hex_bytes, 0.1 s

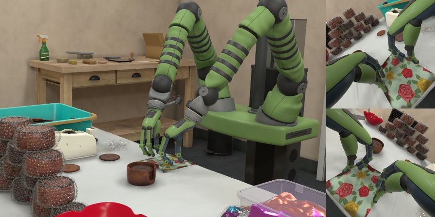R -17 471 1606, 12 99 1, -55 7 -83, 29, tips 15 19 147, 23 63 144, 6 64 143. L 58 473 1518, 2 99 11, 91 -7 41, 28, tips 15 -20 147, 23 -63 143, 6 -63 143. Camera 502, 1 19 98, 100 -3 0

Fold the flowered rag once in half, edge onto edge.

7FE80282A800800800C268008008008008108008008008007FB7FE8297FD7FA7F2BEC800800800800800800800800800
